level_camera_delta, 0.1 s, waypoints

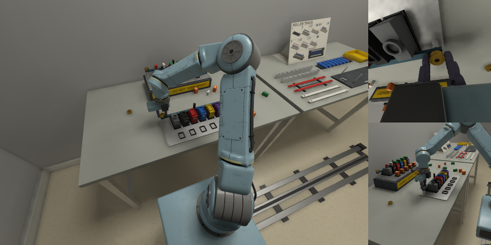R -101 549 522, 0 100 0, -95 1 -31, 27. Base. Head -20 50. Camera 616, 0 77 64, 100 0 0

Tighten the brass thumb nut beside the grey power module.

R502500499500501500473 B500500500
